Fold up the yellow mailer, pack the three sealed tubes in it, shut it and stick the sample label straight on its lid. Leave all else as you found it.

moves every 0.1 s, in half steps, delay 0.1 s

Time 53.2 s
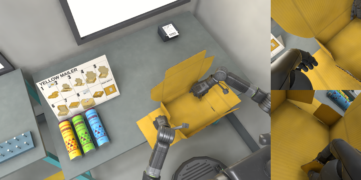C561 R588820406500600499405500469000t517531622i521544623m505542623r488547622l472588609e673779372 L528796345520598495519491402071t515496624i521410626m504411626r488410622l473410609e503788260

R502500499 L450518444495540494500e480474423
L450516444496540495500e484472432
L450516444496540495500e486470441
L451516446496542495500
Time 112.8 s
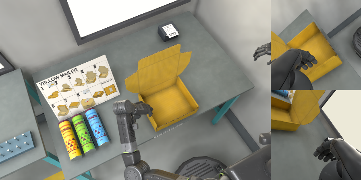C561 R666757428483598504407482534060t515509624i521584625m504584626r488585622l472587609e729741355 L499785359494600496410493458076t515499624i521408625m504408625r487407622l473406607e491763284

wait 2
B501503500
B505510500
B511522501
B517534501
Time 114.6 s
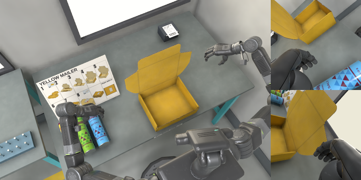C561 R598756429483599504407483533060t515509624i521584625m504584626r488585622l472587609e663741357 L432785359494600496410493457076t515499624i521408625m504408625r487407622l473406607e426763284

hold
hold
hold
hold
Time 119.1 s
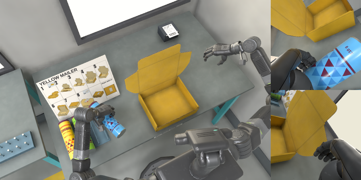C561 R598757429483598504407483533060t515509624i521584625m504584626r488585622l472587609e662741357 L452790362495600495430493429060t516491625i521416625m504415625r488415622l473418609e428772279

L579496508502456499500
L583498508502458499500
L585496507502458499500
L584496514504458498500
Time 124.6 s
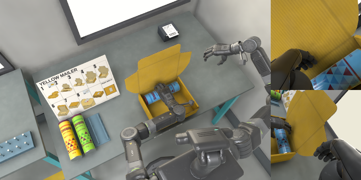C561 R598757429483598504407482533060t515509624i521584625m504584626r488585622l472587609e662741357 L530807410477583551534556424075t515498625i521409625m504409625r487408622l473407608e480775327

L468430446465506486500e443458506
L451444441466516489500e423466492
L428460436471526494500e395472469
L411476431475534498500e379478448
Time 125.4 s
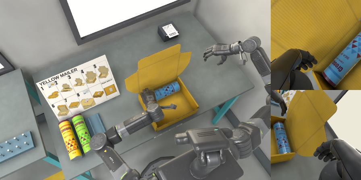C561 R598756429483598504407482533060t515509624i521584625m504584626r488585622l472587609e662741357 L508792388494598520513521403074t515498625i521408625m504409625r487408622l473407608e446764315

L412478435477536498500e413456413
L411480436477536498500
L404480436477536498500
L397484440479538499500
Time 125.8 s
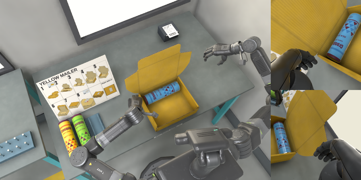C561 R598757429483598504407482533060t515509624i521584625m504584626r488585622l472587609e662741357 L488788373498600504486503401074t515498625i521408625m504409625r488408622l473407608e425754292

L393488450484540499500
L389494461491540500500
L385500467496540500500
L380504470498542501500
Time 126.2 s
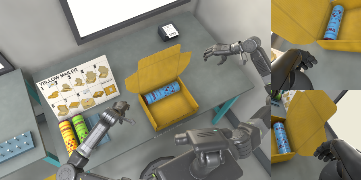C561 R598757429483598504407482533060t515509624i521584625m504584626r488585622l472587609e662741357 L468787363498600495460495409074t515498625i521408625m504409625r488408622l473407608e418749275

L378504471498544501500
L380504470498544501500
L383502471498544501500
L384502473500544500500e498490490
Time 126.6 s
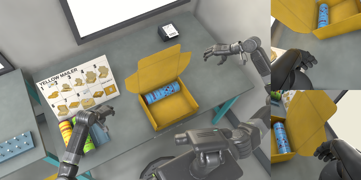C561 R598757429483598504407482533060t515509624i521584625m504584626r488585622l472587609e662741357 L444788358496600495435494424074t515498625i521408625m504409625r488408622l473407608e416748266

L386502474500542500500
L383504475499542503500
L381506476499544503500
L403504481499536503500
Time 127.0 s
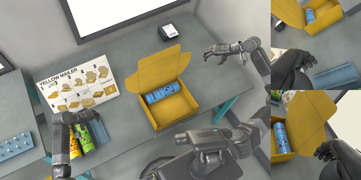C561 R598756429483598504407482533060t515509624i521584625m504584626r488585622l472587609e662741357 L425788353495600496418494443074t515498625i521408625m504409625r488408622l473407608e416746268

L449500491
L486500498499506503500
hold
hold
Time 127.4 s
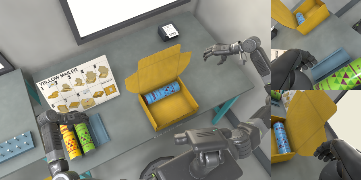C561 R598757429483598504407483533060t515509624i521584625m504584626r488585622l472587609e662741357 L412789351494600497410493457074t515498625i521408625m504409625r488408622l473407608e417746273

hold
L501498497
L498518496i500499500m500499500r500499500l499499500
L497552495
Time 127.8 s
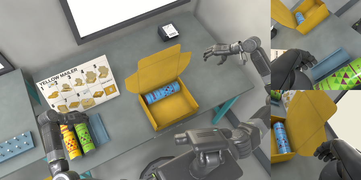C561 R598757429483598504407483533060t515509624i521584625m504584626r488585622l472587609e662741357 L412789351493600497410493457075t515498625i521408625m504409625r488408622l473407608e417746273

L495580494
L496584495l500499500
L496578495e505522502
L498568496
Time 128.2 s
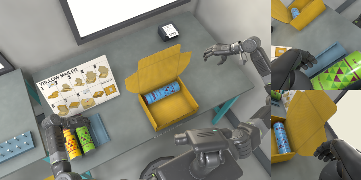C561 R598756429483598504407482533060t515509624i521584625m504584626r488585622l472587609e662741357 L411804350494600496410493457075t515498625i521408625m504408625r487408622l472406607e418751273

L499560498
L499558498
L499544498
L499524498
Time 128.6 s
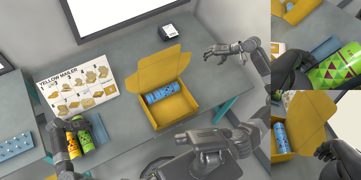C561 R598757429483598504407482533060t515509624i521584625m504584626r488585622l472587609e662741357 L411817350494600496410493457075t515498625i521408625m504408625r487408622l473407608e419755274

hold
hold
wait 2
Li500503500m500503500r500503500l500503501
Lt500494500i500508500m500508500r500508500l500509501
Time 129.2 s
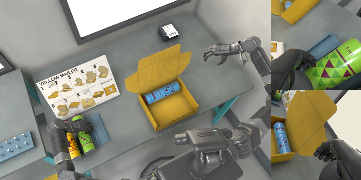C561 R598757429483598504407483533060t515509624i521584625m504584626r488585622l472587609e662741357 L411819350493600497410493457075t515498625i521408625m504408625r487408622l473407608e420757274

Lt500491500i500512500m500512500r500512500l500513501
Lt500491500i500512500m500512500r500512500
Lt499500500i499500500m501500500r500500499l500501500
Lt500491500i500503500m500500499r500501500
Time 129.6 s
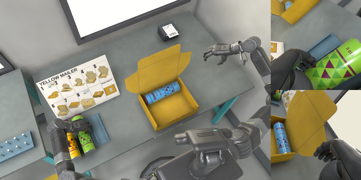C561 R598757429483598504407482533060t515509624i521584625m504584626r488585622l472587609e662741357 L411818350494600497410493457063t516494625i521417626m504417626r487417622l473419609e420757274

Lt500478499i500508500m500503499r500502500l500499500
Lt501470496i500514498m500508498
Lt501472497
Lt502472496i499516498m500510499l500501500
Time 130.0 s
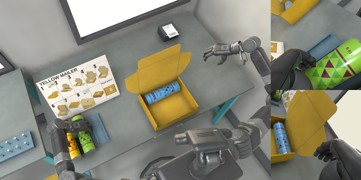C561 R598757429483598504407483533060t515509624i521584625m504584626r488585622l472587609e662741357 L411819350493600497410493457061t515492625i521416625m504416625r487416622l473418609e420757274

L500490500l500502500
L498450501
L498406501
L506380499500498500500
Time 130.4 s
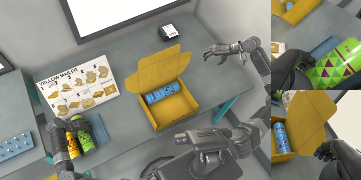C561 R598757429483598504407483533060t515509624i521584625m504584626r488585622l472587609e662741357 L411810350493600497410493457060t517492625i520416625m503416625r487416622l473419609e419754273

L524386500500492500500t499472495r501504499l500501500e487458482
L554408508500482500500e489466472
L585436518499470498500e493480470
L610466524501464497500e495494471
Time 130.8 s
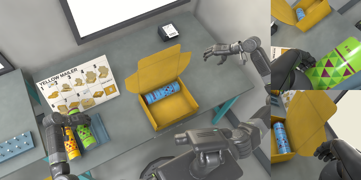C561 R598756429483598504407483533060t515509624i521584625m504584626r488585622l472587609e662741357 L418793351493600496414492450060t517492625i520417625m503417625r488417621l473420609e417748270

L617486525501460497500
L621498523501458497500
L621498523502456499500
L620498521502458499500t498471496m501509498r500504500l500502500
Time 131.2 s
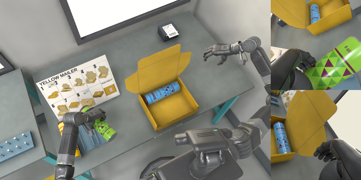C561 R598757429483598504407483533060t515509624i521584625m504584626r488585622l472587609e662741357 L440790357495600495431493428060t517492624i520416625m503417625r488417621l473420609e416747266

L618498522501458497500
L617494525501458497500
L617492525501458497500e514510564
L613492525502458499500e520510577
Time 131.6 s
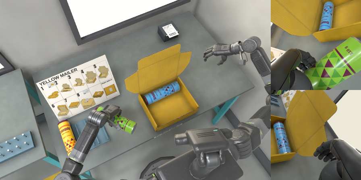C561 R598756429483598504407483533060t515509624i521584625m504584626r488585622l472587609e662741357 L464790362497600494454493411060t516492625i520417625m504417625r487417621l473420609e418749272

L610494524497458499500e530514592
L608496527493458499500e542514609
L602496530490458498500e557512617
L600498531488460499500e565508615
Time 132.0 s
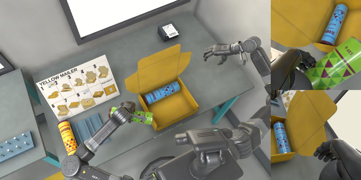C561 R598757429483598504407483533060t515509624i521584625m504584626r488585622l472587609e662741357 L486790367499600491481491402060t516492625i520417625m504417625r487417621l473420609e423752290

L601496528488460499500e577504614
L603498527488460499500e588502609
L605498526488460499500e598500602
L605500526487460500500e604496595
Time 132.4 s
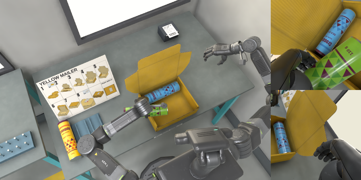C561 R598757429483598504407483533060t515509624i521584625m504584626r488585622l472587609e662741357 L506790373504598483509483402060t516492625i520417625m504417625r487417621l473420609e438753312

L603500527487460500500e603476584
L605500526488462499500e604456577
L606500528488466499500e606450566
L607514525487478495500e605452555
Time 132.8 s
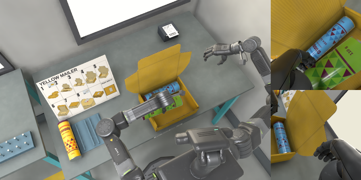C561 R598757429483598504407483533060t515509624i521584625m504584626r488585622l472587609e662741357 L527790378510596476534474410060t516492625i520417625m504417625r487417621l473420609e458749329

L600520520486492493500t498471496i501515499e594454540
L564516510491498495500e562466524
hold
hold
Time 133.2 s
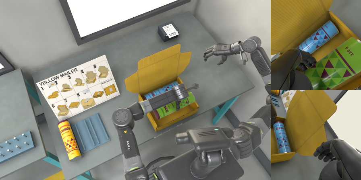C561 R599757429483598504407482533060t515509624i521584625m504584626r488585622l472587609e662741357 L544794381514594468539465415060t515493624i521417625m504417625r487417622l473420609e476741338

hold
L499498498
L504520498
L509558496
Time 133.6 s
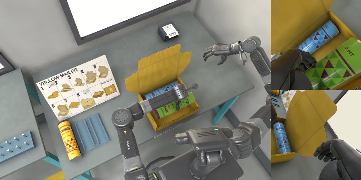C561 R598757429483598504407483533060t515509624i521584625m504584626r488585622l472587609e661741357 L544794381515594469539466415060t515493624i521417625m504417625r487417622l473420609e476740338

L509590491
L505600491e510568489
L500590491e511572486
L499574494e510564484
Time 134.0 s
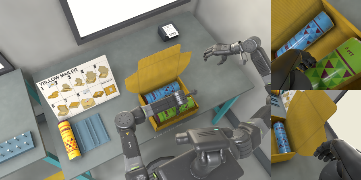C561 R598757429483598504407482533060t515509624i521584625m504584626r488585622l472587609e662741357 L545814380514594468539465415060t515493624i521417625m504417625r487417622l473420609e478753336

L502546495e510544489
L501520497
hold
hold
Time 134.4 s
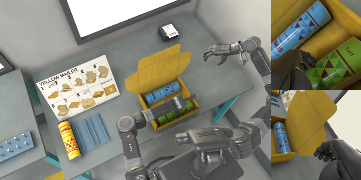C561 R598757429483598504407482533060t515509624i521584625m504584626r488585622l472587609e662741357 L546820380515594469539466415060t515493624i521417625m504417625r487417622l473420609e479759335

hold
Lt500485499i500507499m500504499r500502500l500501500
Lt500499500i500500501m500500501r500500501l500500501
Lt500501500i500499500m500499500r500499500l500499500
Lt500501500i500498500m500498500r500498500l500498500
Lt500501500i500498499m500498499r500497499l500497499
Lt500502500i500497500m500497500r500497500l500497500
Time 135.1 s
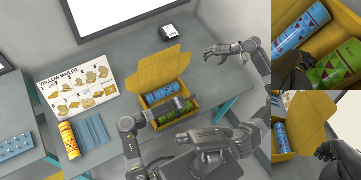C561 R598757429483598504407482533060t515509624i521584625m504584626r488585622l472587609e662741357 L546820380514594469539466415065t515496624i521416626m504415625r487415622l473418609e479759335

Lt500505500i500494500m500494500r500493500l500493500
Lt500504500l500492500
Lt500501500r500496500
Ll500496499
